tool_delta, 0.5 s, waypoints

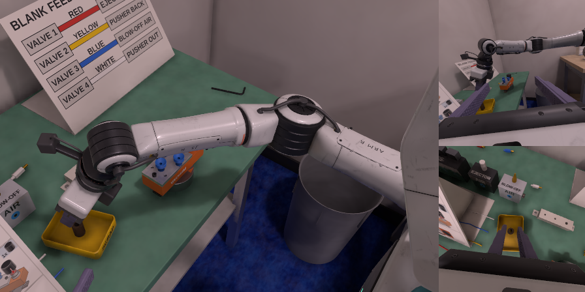R -229 670 417, -42 90 14, 32 0 95, 30. L -79 558 219, 24 7 97, 97 3 -24, 128. Camera 1602, 5 74 67, 100 -7 0

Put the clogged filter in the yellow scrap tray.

R497506416500499500550 L500500500
